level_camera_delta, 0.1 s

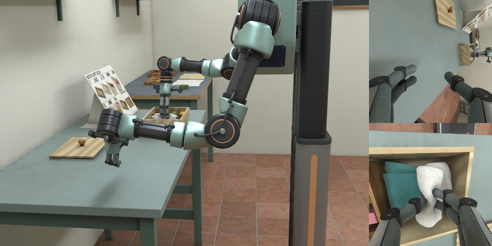R -97 472 2064, -3 97 -22, -14 -23 -96, 7, tips 0 -13 144, 12 11 146, -12 11 145. L -227 451 1451, -4 60 80, 29 -76 58, 50, tips 0 34 146, 12 -33 147, -12 -33 147. Base. Camera 563, -1 24 97, 100 2 0

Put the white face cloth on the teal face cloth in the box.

R502503504501500500493t500518491i500486493m500487495 L500500500500500500499t500501500i500500500m500500500 B500500500
